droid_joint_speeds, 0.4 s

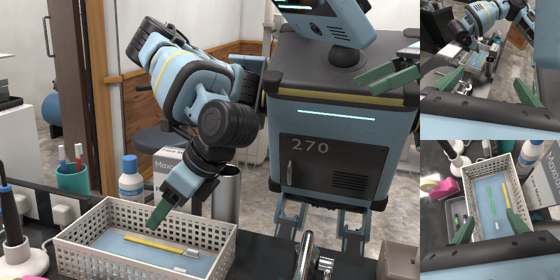R joints 149 25 -123 92 -80 99 147, 540 -256 144, -1 -53 -84, -100 2 0, 70. L joints 106 30 -24 135 -82 85 21, 336 52 361, 22 -85 -49, -98 -20 -9, 110. Torso joints 380. Camera 1055 13 493, -88 -32 -35, -35 94 2

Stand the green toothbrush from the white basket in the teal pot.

[-0.03, 0.01, -0.01, 0.03, -0.03, -0.03, 0.02, 0.67, 0.00, 0.00, 0.00, 0.00, 0.00, 0.00, 0.00, 0.00, 0.000]
